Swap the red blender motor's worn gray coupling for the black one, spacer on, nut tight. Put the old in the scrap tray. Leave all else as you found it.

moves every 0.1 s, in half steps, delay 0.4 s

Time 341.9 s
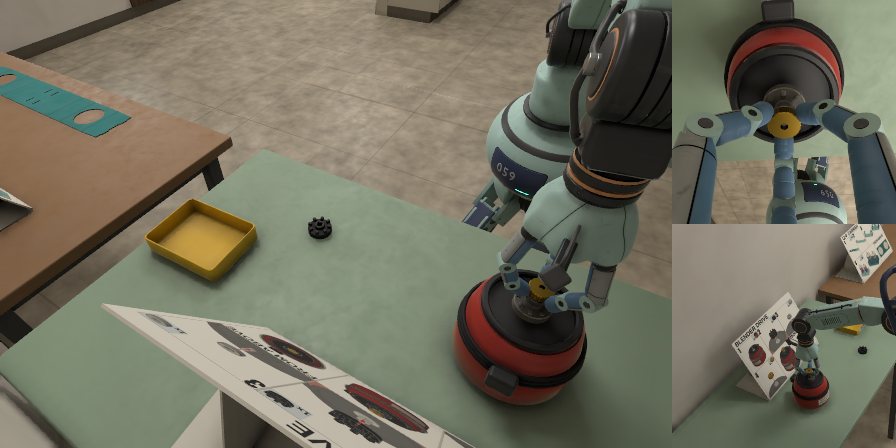C545 R556595317500600500453500588022t500481647i516510646m483510647e587508394

R500500500500394500500
R498498500500394500500t500511495
R500500500500394500500
R500500500500394500500
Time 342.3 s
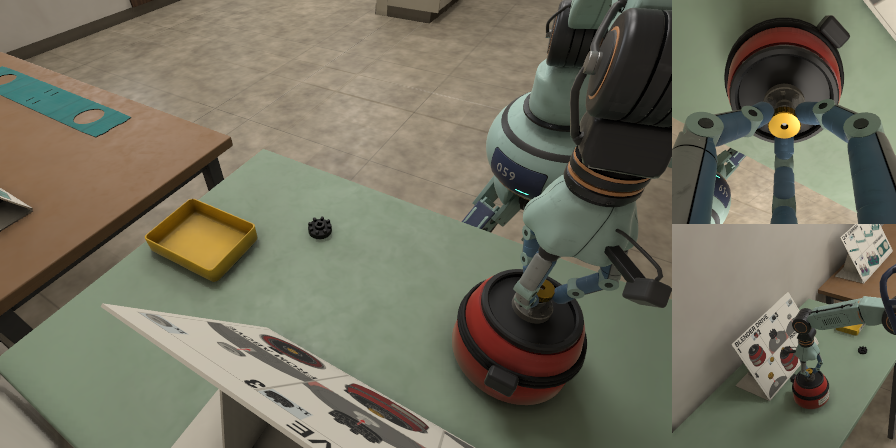C545 R556595317500600500402500519021t500482647i516510646m484510647e587508394

R500498500500394500500
R500498500500394500500
R500500500500396500500
R500500500500392500500
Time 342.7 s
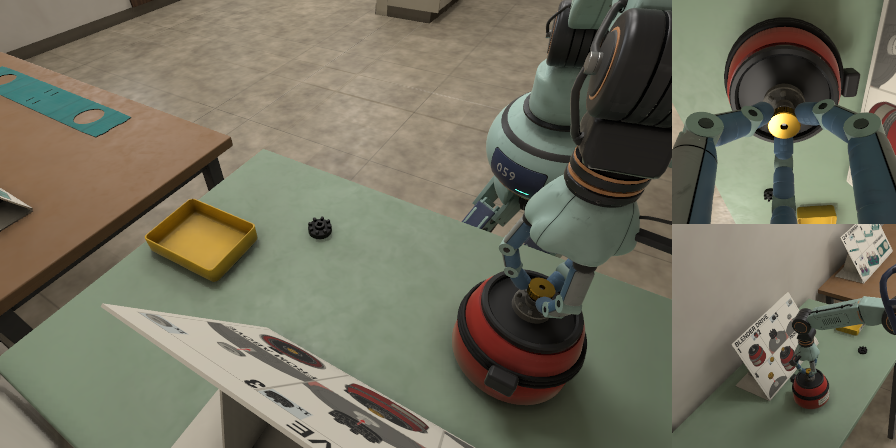C545 R556595317500600500413500451021t500482647i516510646m483509647e587508394

R500498500500394500500
R500498500500392500500
R500498500500394500500i489491494m515492493
R500498500500396500500
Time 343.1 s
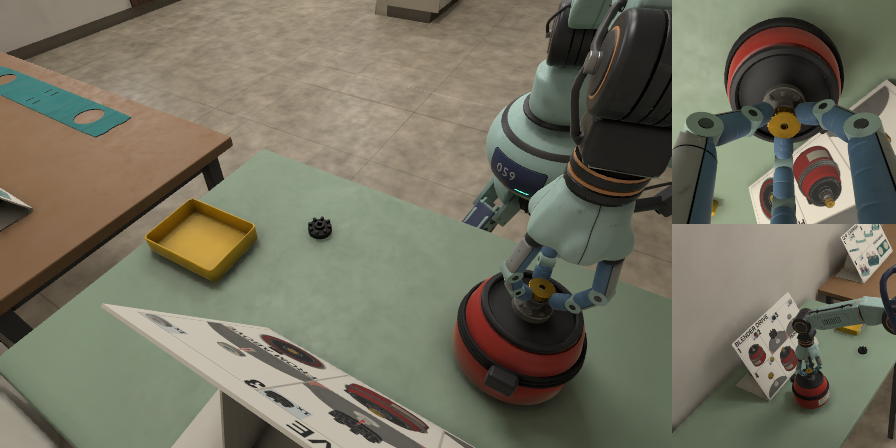C545 R556595317500600500475500403021t500482647i516510646m483509647e587508394

R500498500500394500500
R500498500500392500500
R500498500500394500500
R502498500500394500500
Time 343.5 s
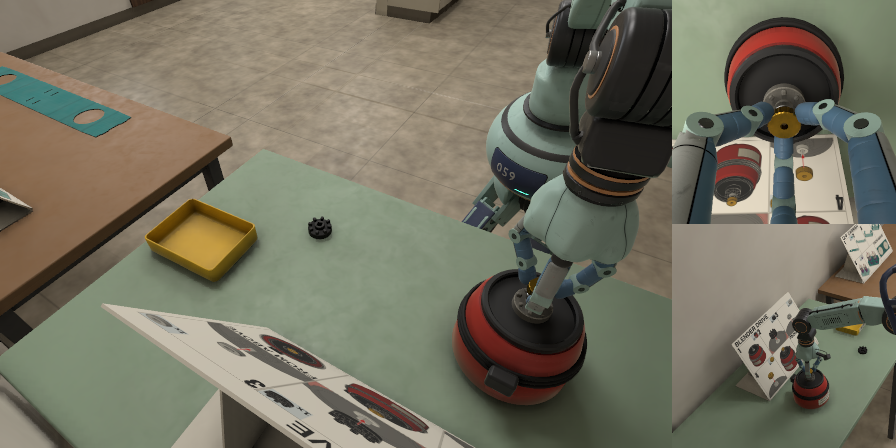C545 R556594317500600500552500415021t500482647i516510646m483509647e587508394

R502498500500394500500
R500498500500406500500
R500498500500418500500
R500498500500432500500
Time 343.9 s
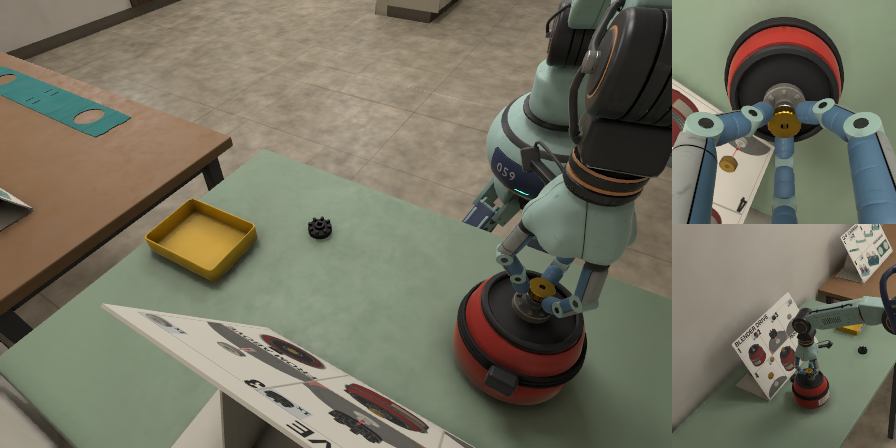C545 R555594317500600500598500479021t500482647i517509646m484510647e587508394

R500498500500444500500
R500498500500458500500t500510496i489494495m512492494
R500498500500470500500t500508497i491495496m510493495
R500500500500484500500
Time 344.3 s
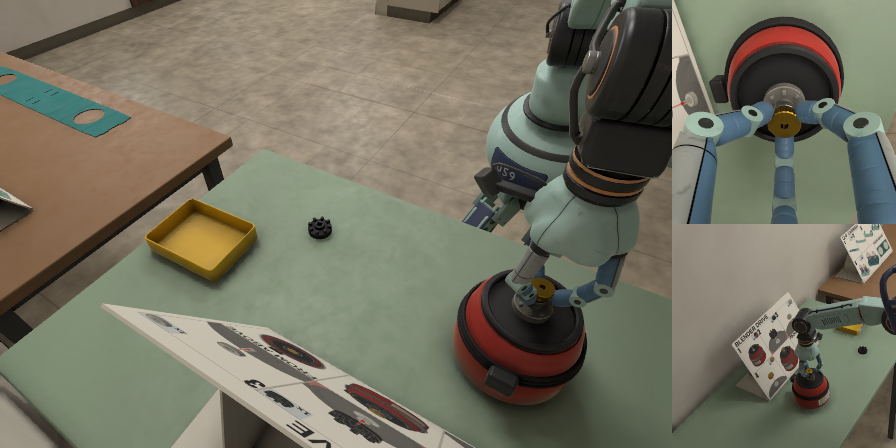C545 R556594317500600500587500549021t500481647i517509646m484510647e587508394

Rm510494495
hold
hold
Rt500504499i496497498m505497498
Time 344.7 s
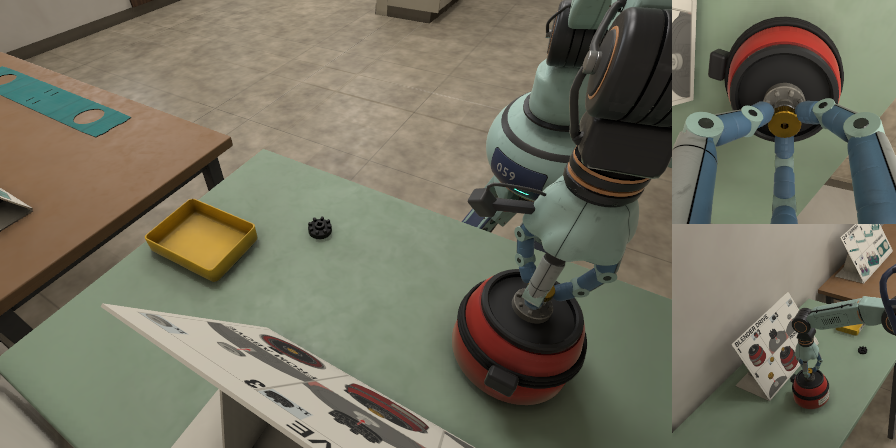C545 R556594317501600500566499575022t500481647i517510646m484510647e587508394

Rt500499500i499500500m500499500
Rt500498500i502501500m498501500
Rt500496500i504502500m497502500
R500500500t500493499i506503499m494504499
Ri506503500
Ri503501500
Rt500499500m499501500
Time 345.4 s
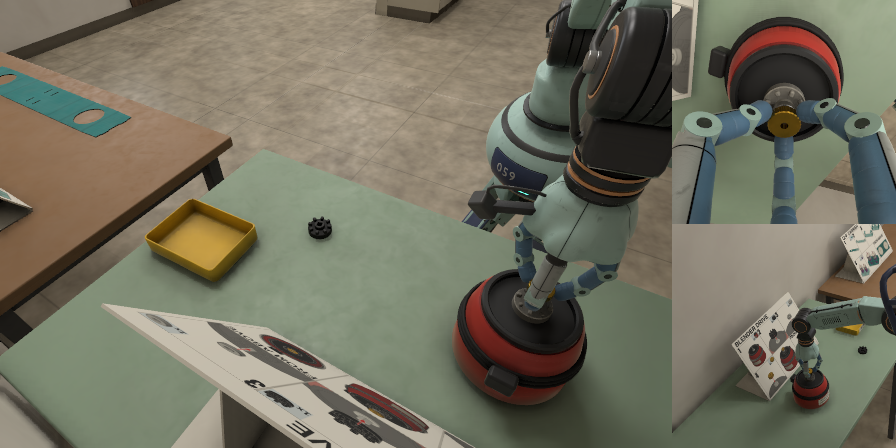C545 R556594317500600500564500577025t500479647i518511647m482510647e587508394

R500500500500506500500
R500500500500516500500
R500500500500530500500
R500500500500542500500
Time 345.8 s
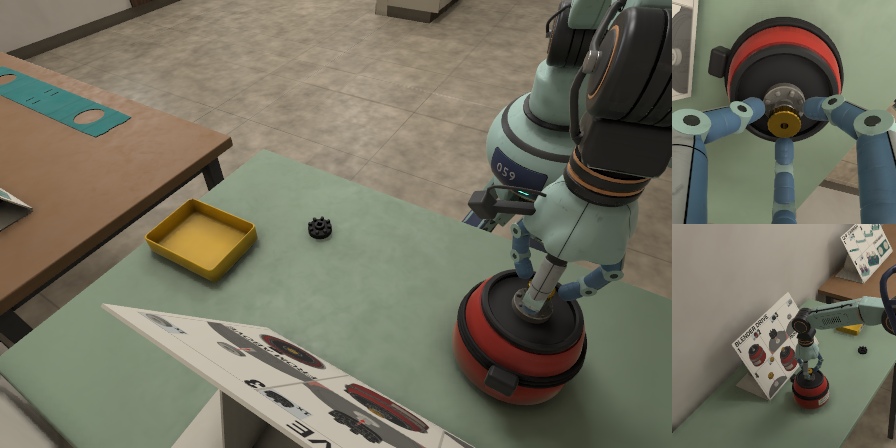C545 R556594317500600500564500577038t500473646i524513646m477514646e587508394

R500500500500556502500
R500500500500570502500
R500500500500582500500
R500500500500596500500
